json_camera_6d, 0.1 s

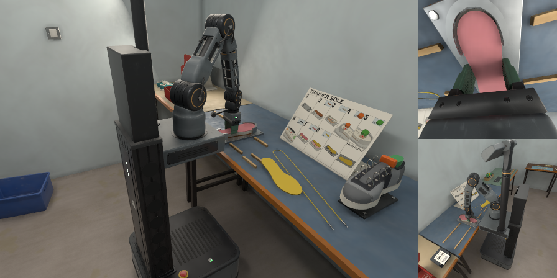R 120 -53 1320, -1 89 45, -41 -42 81, 55. Base. Camera 599, 1 -89 -45
{"arm": {"position": [0.120, -0.053, 1.320], "rotation": [-0.914, 0.177, -0.366, -0.406, -0.419, 0.812], "gripper": 0.055}, "base": [0.000, 0.000, 0.000]}

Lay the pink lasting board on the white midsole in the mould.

{"arm": {"position": [0.120, -0.053, 1.320], "rotation": [-0.914, 0.178, -0.366, -0.407, -0.420, 0.812], "gripper": 0.067}, "base": [0.000, 0.000, 0.000]}
